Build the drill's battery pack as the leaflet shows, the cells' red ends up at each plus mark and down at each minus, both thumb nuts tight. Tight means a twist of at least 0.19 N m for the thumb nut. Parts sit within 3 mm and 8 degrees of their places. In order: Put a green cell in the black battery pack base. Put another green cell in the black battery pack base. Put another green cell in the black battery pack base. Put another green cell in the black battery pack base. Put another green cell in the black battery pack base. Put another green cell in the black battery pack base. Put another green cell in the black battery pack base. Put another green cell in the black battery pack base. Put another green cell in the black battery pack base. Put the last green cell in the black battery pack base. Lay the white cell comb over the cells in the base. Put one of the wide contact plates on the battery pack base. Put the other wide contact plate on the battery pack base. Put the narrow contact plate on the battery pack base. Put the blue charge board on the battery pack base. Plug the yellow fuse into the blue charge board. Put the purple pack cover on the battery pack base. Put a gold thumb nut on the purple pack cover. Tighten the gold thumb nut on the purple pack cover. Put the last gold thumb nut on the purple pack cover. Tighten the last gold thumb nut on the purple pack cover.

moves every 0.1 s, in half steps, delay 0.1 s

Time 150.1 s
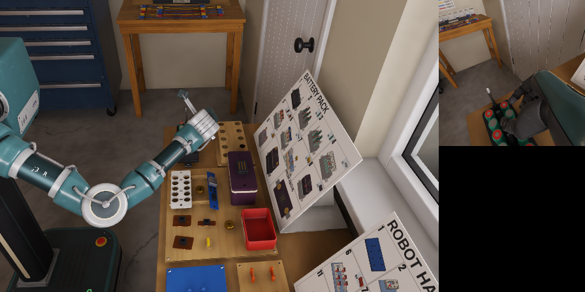C541 R479669472448571548565497576014t515526624i515567625m507544574r490540566l479539560e435653370

R502446495499502498500
R501446485494506496500
R497456474490510495500
R494470470486516490500
R491486469481520488500
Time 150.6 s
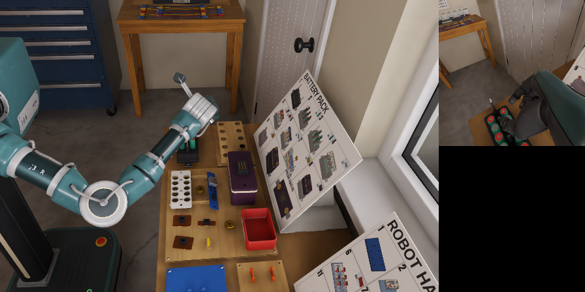C541 R479657467455576546571499570014t515526624i515567625m507544574r490540566l479539560e437647364

R490492465478522487500
R488494460478522487500
R487492458478522487500
R487496458478522487500
R488496460478522487500
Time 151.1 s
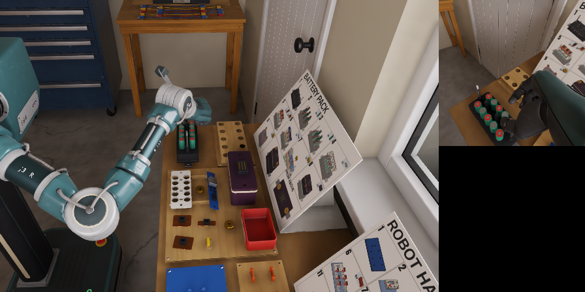C541 R477656455474589537585502553014t515526624i515567625m507544574r490540566l479539560e436640353

R488496460477522489500e499470475
R489496464477522489500
R491498463478522487500
R491502457479522488500
R489506446478522491500
